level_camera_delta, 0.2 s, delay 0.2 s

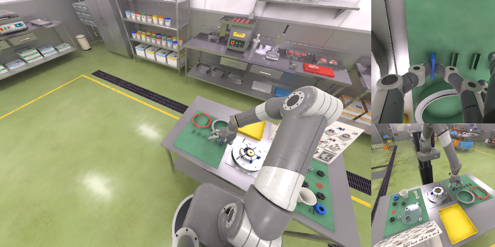R 288 865 474, -8 100 4, -86 -9 50, 1, tips 0 -14 175, 30 103 173, 0 10 178, -30 100 174. Base. Camera 911, 0 80 60, 100 0 0

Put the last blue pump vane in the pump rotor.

R501481501500500500499t500508497i500496501m500486493r500494503 B500500500
